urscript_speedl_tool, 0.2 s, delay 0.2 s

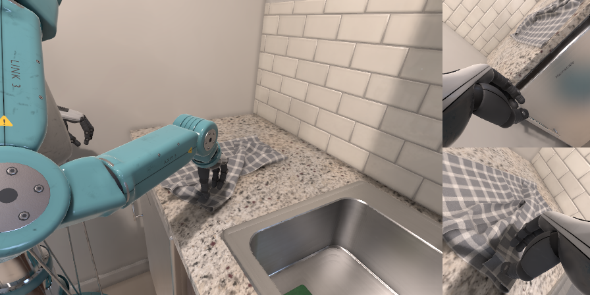R -7 376 501, 0 100 0, 45 0 89, 31, tips 15 23 124, 21 70 125, 4 70 125. L -453 368 722, 16 98 7, -90 18 -41, 10, tips 15 -34 124, 21 -59 125, 4 -60 125. Camera 1324, 2 46 89, 100 -5 0

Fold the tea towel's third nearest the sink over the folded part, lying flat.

speedl(in_tool([0.004, 0.001, -0.013, 0.00, 0.00, -0.02]), a=5) # right
rq_move(172) # right
set_thumb([0.000, 0.000, 0.000]) # right
set_index([0.000, 0.000, 0.000]) # right
set_middle([0.000, 0.000, 0.000]) # right
speedl(in_tool([0.000, 0.000, 0.000, 0.00, 0.00, 0.00]), a=5) # left
rq_move(229) # left
set_thumb([0.000, 0.000, 0.000]) # left
set_index([0.000, 0.000, 0.000]) # left
set_middle([0.000, 0.000, 0.000]) # left
